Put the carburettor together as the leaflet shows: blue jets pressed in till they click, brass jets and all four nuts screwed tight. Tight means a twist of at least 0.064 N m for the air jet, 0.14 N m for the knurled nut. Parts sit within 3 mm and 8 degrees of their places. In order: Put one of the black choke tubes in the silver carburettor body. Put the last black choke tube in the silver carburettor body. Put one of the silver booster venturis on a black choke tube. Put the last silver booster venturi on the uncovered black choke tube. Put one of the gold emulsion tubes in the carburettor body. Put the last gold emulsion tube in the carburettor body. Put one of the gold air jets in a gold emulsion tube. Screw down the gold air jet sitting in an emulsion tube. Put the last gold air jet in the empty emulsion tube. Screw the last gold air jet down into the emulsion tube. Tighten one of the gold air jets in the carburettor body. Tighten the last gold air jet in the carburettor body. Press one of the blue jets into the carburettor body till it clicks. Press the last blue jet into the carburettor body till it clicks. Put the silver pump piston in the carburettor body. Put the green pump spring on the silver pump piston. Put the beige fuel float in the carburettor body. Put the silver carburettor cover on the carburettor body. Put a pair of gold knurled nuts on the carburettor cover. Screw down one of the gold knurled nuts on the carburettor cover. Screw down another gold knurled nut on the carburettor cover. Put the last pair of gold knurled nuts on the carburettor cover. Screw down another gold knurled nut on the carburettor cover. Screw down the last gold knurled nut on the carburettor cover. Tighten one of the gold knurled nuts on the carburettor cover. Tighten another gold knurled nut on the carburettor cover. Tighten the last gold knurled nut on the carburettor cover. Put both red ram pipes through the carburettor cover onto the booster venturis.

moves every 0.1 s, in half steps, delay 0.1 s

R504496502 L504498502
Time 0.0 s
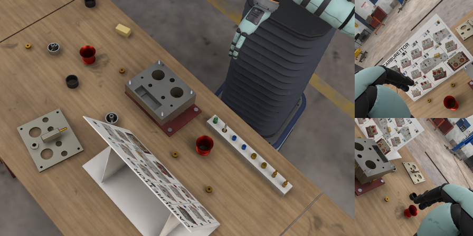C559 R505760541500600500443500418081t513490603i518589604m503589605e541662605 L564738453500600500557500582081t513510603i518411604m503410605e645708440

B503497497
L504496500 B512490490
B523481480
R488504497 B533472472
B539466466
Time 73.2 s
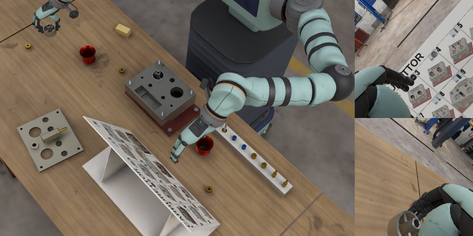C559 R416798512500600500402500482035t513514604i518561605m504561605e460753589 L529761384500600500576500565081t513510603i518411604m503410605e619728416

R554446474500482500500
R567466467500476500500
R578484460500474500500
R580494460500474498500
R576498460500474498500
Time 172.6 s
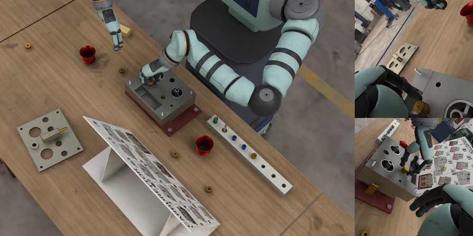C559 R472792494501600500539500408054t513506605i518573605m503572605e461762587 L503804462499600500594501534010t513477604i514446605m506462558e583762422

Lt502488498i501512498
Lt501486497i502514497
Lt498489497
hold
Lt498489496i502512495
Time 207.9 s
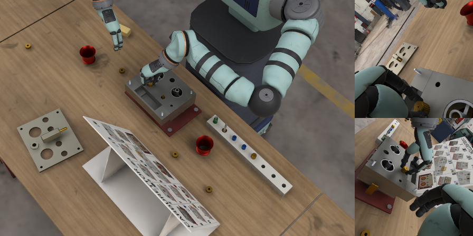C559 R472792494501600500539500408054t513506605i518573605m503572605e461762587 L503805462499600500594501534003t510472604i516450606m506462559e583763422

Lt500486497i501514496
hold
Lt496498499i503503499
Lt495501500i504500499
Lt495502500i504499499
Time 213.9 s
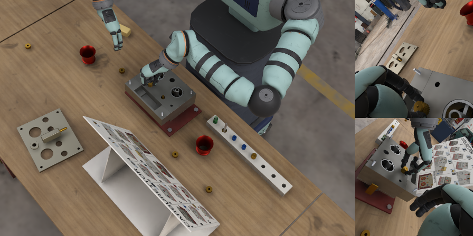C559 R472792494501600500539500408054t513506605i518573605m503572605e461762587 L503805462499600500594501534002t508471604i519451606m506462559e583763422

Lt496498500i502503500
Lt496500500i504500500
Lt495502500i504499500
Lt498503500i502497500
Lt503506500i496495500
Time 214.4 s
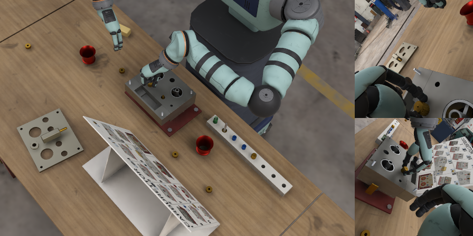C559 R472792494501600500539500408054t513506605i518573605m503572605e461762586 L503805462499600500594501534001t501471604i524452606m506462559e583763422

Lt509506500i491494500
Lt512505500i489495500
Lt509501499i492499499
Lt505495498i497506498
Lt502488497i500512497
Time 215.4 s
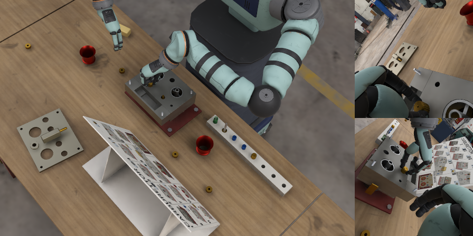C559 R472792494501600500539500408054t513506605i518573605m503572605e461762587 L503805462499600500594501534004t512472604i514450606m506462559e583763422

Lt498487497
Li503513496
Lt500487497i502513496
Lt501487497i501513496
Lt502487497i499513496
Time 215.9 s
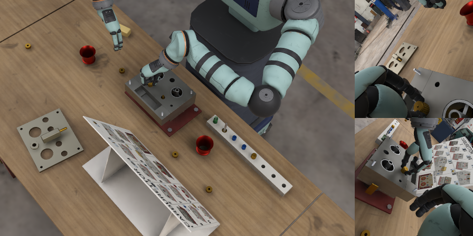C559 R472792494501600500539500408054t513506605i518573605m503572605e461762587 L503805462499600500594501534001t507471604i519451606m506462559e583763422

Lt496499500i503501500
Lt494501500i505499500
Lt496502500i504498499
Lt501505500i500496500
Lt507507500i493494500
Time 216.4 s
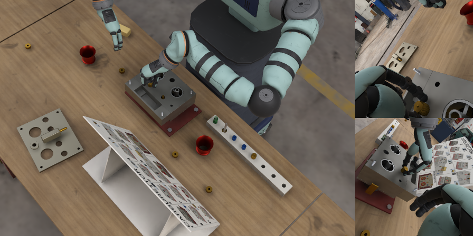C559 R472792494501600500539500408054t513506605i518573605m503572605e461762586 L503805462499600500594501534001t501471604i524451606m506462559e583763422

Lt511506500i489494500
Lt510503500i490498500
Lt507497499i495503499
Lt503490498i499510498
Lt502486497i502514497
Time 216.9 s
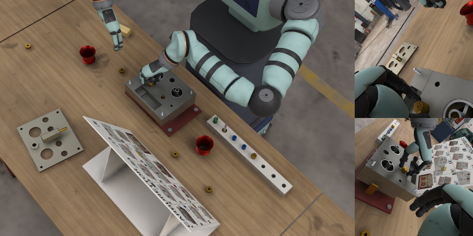C559 R472792494501600500539500408054t513506605i518573605m503572605e461762587 L503805462499600500594501534008t513475604i513447605m506462559e583763422

Lt498488497i502513497
hold
Li502512496
Lt499488497i503512496
Lt498487497
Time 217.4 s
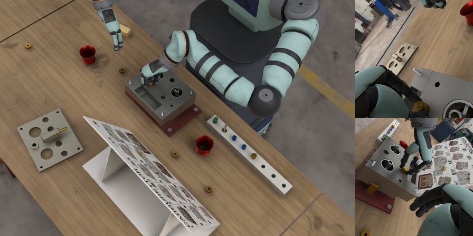C559 R472792494501600500539500408054t513506605i518573605m503572605e461762587 L503805462499600500594501534004t511473604i514450606m506462559e582763422

Li503513496
Lt500486497
Li501513496
Lt502487497
Lt496498500i502502500
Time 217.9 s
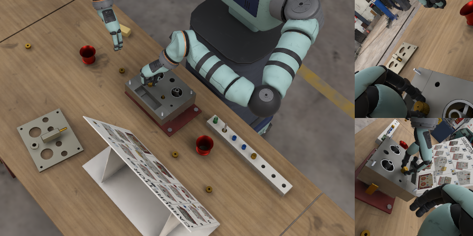C559 R472792494501600500539500408054t513506605i518573605m503572605e461762587 L503805462499600500594501534000t506470604i520452606m506462559e583763422

Lt495501500i504499500
Lt495502500i504499499
Lt499504500i501497499
Lt505506500i496494500
Lt510507500i490493500
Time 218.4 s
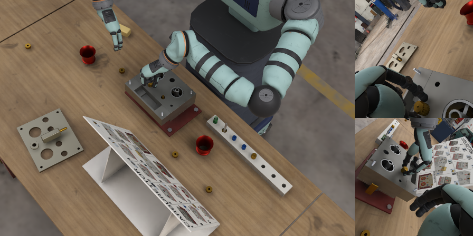C559 R472792494501600500539500408054t513506605i518573605m503572605e461762587 L503805462499600500594501534003t501472605i524451605m506462559e583763422

Lt511505500i489495500
Lt508500499i493501499
Lt504493498i497508498
Lt502487497i501513497
Lt499488497i502513497
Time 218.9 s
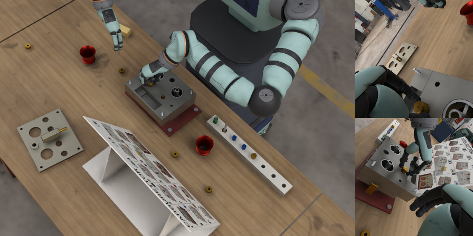C559 R472792494501600500539500408054t513506605i518573605m503572605e461762587 L503805462499600500594501534006t513474604i513449605m506462559e583763422

hold
Lt498489497i502512497
Li502512496
Lt499488497i503512496
Lt499487497
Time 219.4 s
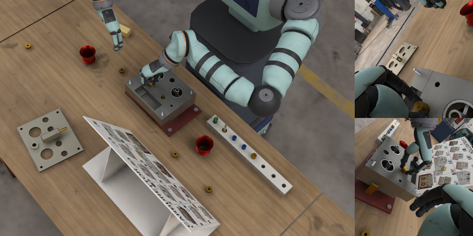C559 R472792494501600500539500408054t513506605i518573605m503572605e461762587 L503805462499600500594501534004t511472604i514450606m506462559e582763422

Li503513496
Lt500486497
hold
Lt495497500i502503500
Lt493499500i503501500
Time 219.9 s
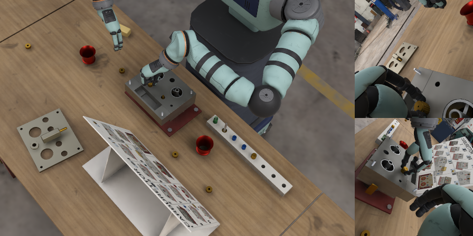C559 R472792494501600500539500408054t513506605i518573605m503572605e461762587 L503805462499600500594501534001t508471605i520451606m506462559e583763422

Lt492500499i505500499
Lt496502499i502498499
Lt502505500i498495500
Lt508507500i492494500
Lt512506500i489495500
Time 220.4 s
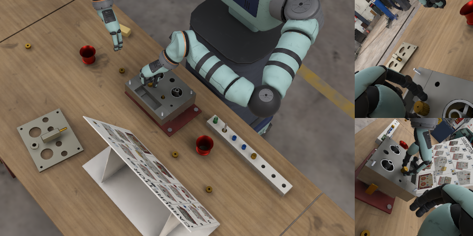C559 R472792494501600500539500408054t513506605i518573605m503572605e461762587 L503805462499600500594501534005t502473604i523449606m506462559e583763422

Lt510502500i491499500
Lt506496499i496505499
Lt502489498i500511498
Lt501486497i502514497
Lt498488497i502512497
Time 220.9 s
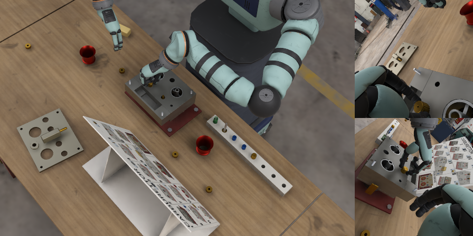C559 R472792494501600500539500408054t513506605i518573605m503572605e461762587 L503805462499600500594501534005t513473604i513449605m506462559e583763422

Li502512496
hold
Lt498488497i503512496
Lt498487497i504513496
Lt498486497
hold
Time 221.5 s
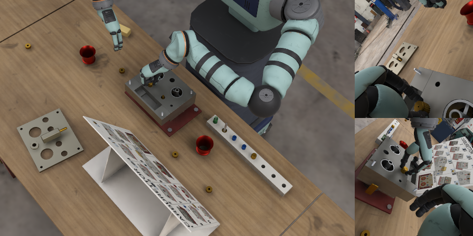C559 R472792494501600500539500408054t513506605i518573605m503572605e461762587 L503805463499600500594501534003t511472605i518450606m506462559e582763422

Lt499486497i500513496
Lt499486497
Lt493497499i503502499
Lt492499499i505500499
Lt493501499i504499499
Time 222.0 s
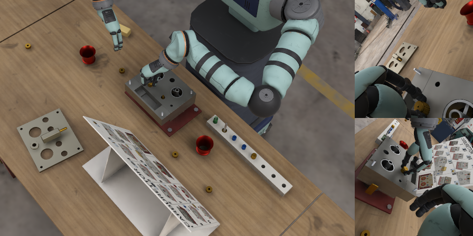C559 R472792494501600500539500408054t513506605i518573605m503572605e461762586 L503805462499600500594501534001t504471605i523452606m506462559e583763422

Lt499503500i500497500
Lt505506500i494494500
Lt511506500i490494500
Lt511505500i490496500
L502496500t508499499i494502500
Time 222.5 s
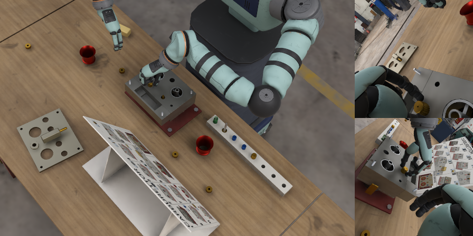C559 R472792494501600500539500408054t513506605i518573605m503572605e461762587 L503805462499600500594501534010t510476605i516446605m506462559e583763422

Lt503492498i498509498
Lt501486497i501514497
Lt498488497i502513497
hold
Lt498488497
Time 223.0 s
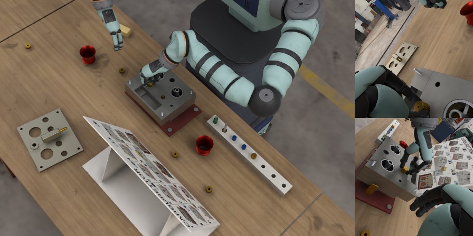C559 R472792494501600500539500408054t513506605i518573605m503572605e461762587 L503805462499600500594501534005t512473604i514450606m506462559e583763422

Lt498488497i503512496
Lt498487497
Lt498486497i503513496
Li502513496
Lt500486497i502514496
hold
Lt495497499i503503499
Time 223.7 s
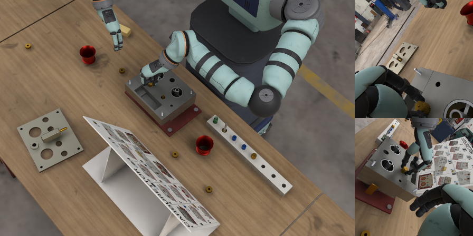C559 R472792494501600500539500408054t513506605i518573605m503572605e461762587 L503805462499600500594501534002t508471605i520451606m506462559e583763422

Lt493499499i504500499
Lt492500499i504499499
Lt497502500i502498500
Lt503505500i496495500
Lt509506500i491494500
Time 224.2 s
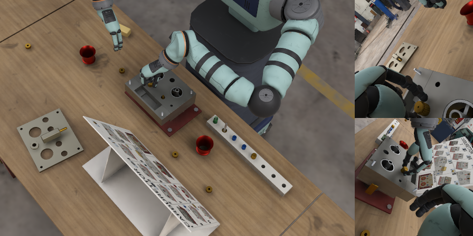C559 R472792494501600500539500408054t513506605i518573605m503572605e461762587 L503805462499600500594501534002t501472604i525451606m506462559e582763422

Lt512505500i489495500
Lt509501500i492499500
Lt505495499i497506499
Lt502488497i500512497
Lt501487497i502514497
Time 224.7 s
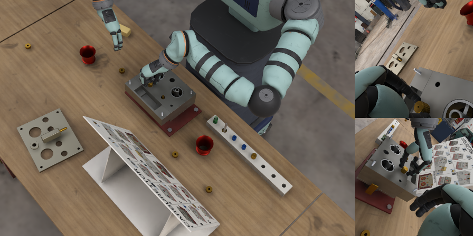C559 R472792494501600500539500408054t513506605i518573605m503572605e461762587 L503805462499600500594501534007t513474604i513448605m506462559e583763422

Lt498488497i502512497
hold
Li503512496
Lt498487497
Li503513496
L502496502t498486497
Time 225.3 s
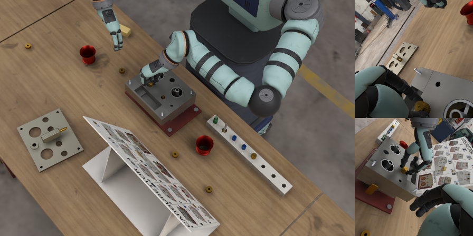C559 R472792494501600500539500408054t513506605i518573605m503572605e461762587 L503805462499600500594501534004t511473605i516450606m506462559e583763422

Li502514496
Lt500486497
hold
Lt493498499i503501499
Lt492500499i505499499
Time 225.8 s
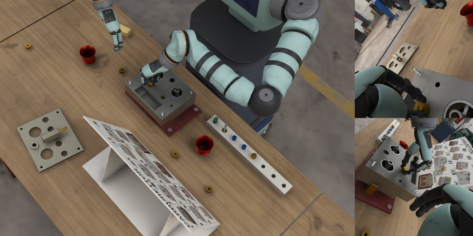C559 R472792494501600500539500408054t513506605i518573605m503572605e461762587 L503804462499600500594501534001t507471605i521452606m506462559e582763422

Lt493501499i504498499
Lt500504500i499496500
Lt507506500i493494500
Lt511506500i489495500
Lt510503500
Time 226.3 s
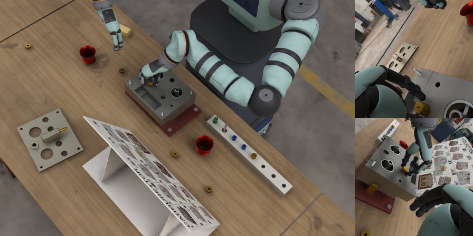C559 R472792494501600500539500408054t513506605i518573605m503572605e461762587 L503805462499600500594501534009t507476605i518446606m506462559e582763422

Lt507497499i495503499
Lt503490498i499510498
Lt501486497i501514497
Lt498488497i501512497
Li502512497
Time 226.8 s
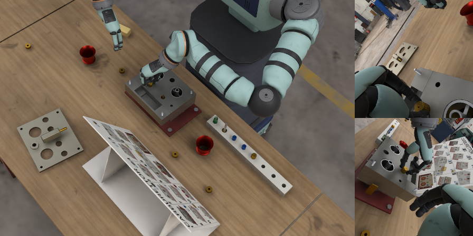C559 R472792494501600500539500408054t513506605i518573605m503572605e461762587 L503804462499600500594501534004t512473604i513450606m506462559e582763422

Lt498488497
Lt498488497i503512496
L504498500t498487497i504512496
Lt498486497i504513496
hold
Lt498486497i500514496
Lt498486497i499513496
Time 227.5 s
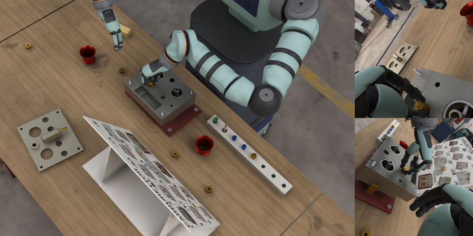C559 R472792494501600500539500408054t513506605i518573605m503572605e461762587 L503804463499600500594501534003t511472605i519451606m506462559e583763422

Lt499489498i499510497
Lt495494498i501505498
Lt492499499i504500499
Lt492500498i504499499
Lt497503499i501497499
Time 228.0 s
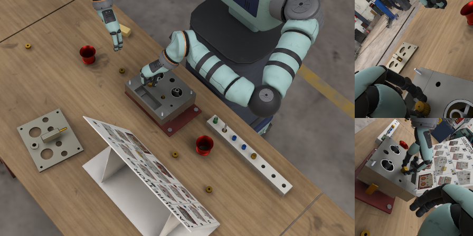C559 R472792494501600500539500408054t513506605i518573605m503572605e461762586 L503805462499600500594501534001t502470605i524452606m506462559e583763422

Lt504506500i495495500
Lt510507500i491494500
Lt510505500i491496500
Lt500499500i500499500m500500501
Lt503501500i498498500m499501503
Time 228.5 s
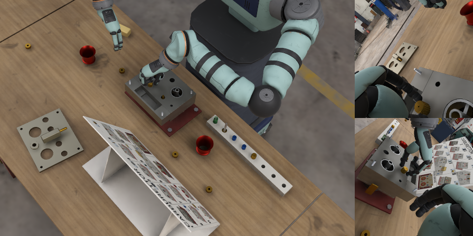C559 R472792494501600500539500408054t513506605i518573605m503572605e461762587 L503805462499600500594501534010t510477604i516446605m506462559e583763422

Li497499500m499501504
Lt504503500i496497500
L502498502i497498500
Lt501502500i499498500
L502500502
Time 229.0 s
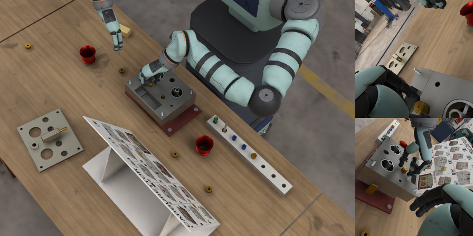C559 R472792494501600500539500408054t513506605i518573605m503572605e461762587 L503805462499600500594501534013t512479605i513443605m505463563e582763422

hold
hold
L502498500
hold
L502498500
L502500500
hold
hold
hold
L502496500
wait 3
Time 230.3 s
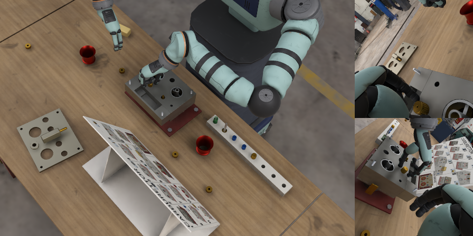C559 R472792494501600500539500408054t513506605i518573605m503572605e461762586 L502805462499600500594501534014t513479604i513442605m505463563e582763423

Lt500498500i500501500
Lt500494500i500505500
L502498502
Lt500495500i500505500
Lt500501500i500506500
Lt500501500i500506500
L502500500
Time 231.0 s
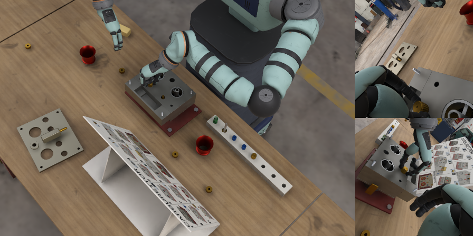C559 R472792494501600500539500408054t513506605i518573605m503572605e461762587 L502805462499600500594501534007t513475605i513448606m505463563e582763423

Lt501494499i501505498m500500499
Lt501489497i502508496m500500497
Lt501485496i502512495
Lm500500497
Lm500500497
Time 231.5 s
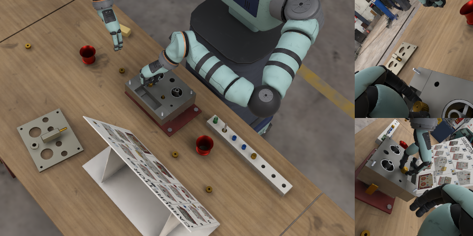C559 R472792494501600500539500408054t513506605i518573605m503572605e461762587 L503805462499600500594501534004t513473604i513450605m505463559e582763423

hold
Lt501488496m500500497
hold
L502500500
Lm500500498
hold
hold
Lm500500498
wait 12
L502500502500504500500
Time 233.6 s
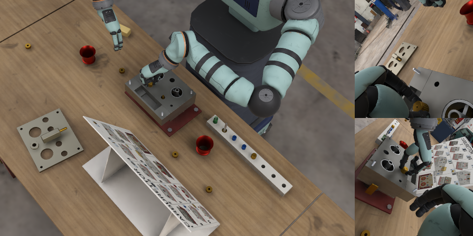C559 R472792494501600500539500408054t513506605i518573605m503572605e461762586 L502805462499600500594501534004t513474604i513450605m505463553e582763423

L502500502500516500500
L502500502500526500500
L504500500500530500500
L504500502500530500500
L502500502500532500500
